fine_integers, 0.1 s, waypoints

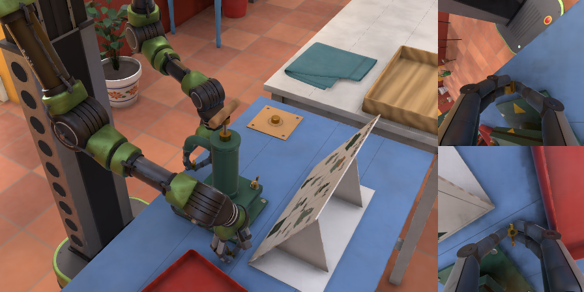R 576 -128 778, 0 0 -100, -42 -91 0, 8, tips 0 -13 144, 12 11 146, -12 12 146. L 322 62 807, -29 -46 -84, 63 57 -53, 7, tips 0 12 144, 12 -9 144, -12 -14 146. Base. Camera 953 -737 1737, -43 64 -64, 84 55 -1
57602,-12796,77790,30642,-6825,-3,761,0,-1336,14442,1152,1072,14600,-1151,1198,14614,32165,6188,80690,-11262,-27052,8479,663,0,1190,14423,1151,-931,14410,-1151,-1436,14585,0,0,0

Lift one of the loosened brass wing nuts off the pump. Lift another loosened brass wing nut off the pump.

57592,-12858,77774,30641,-6824,-4,0,0,-541,14148,1151,434,14347,-1152,367,14345,32533,6645,80717,-9783,-27249,9288,0,0,754,14190,1152,-904,14411,-1152,-668,14304,-40,-3,0
